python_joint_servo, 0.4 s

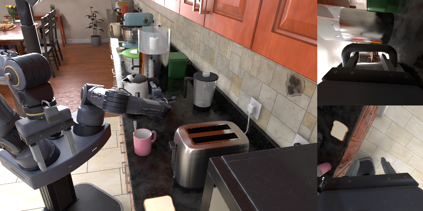R joints -13 8 -4 77 -22 88 17, 457 -274 283, 17 -3 -98, -17 -98 0, 66. L joints -31 80 -85 112 -28 62 33, 237 483 110, -73 68 0, 0 0 -100, 66. Torso joints 505. Camera 897 -505 685, -46 74 -49, 84 54 2
right.servo_j([-0.224, 0.148, -0.062, 1.344, -0.393, 1.529, 0.298])
right.gripper.move(0.066)
left.servo_j([-0.536, 1.397, -1.477, 1.956, -0.482, 1.086, 0.573])
left.gripper.move(0.066)
torso.move(0.505)

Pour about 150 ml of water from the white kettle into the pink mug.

left.servo_j([-0.525, 1.396, -1.483, 1.965, -0.490, 1.065, 0.577])
left.gripper.move(0.110)
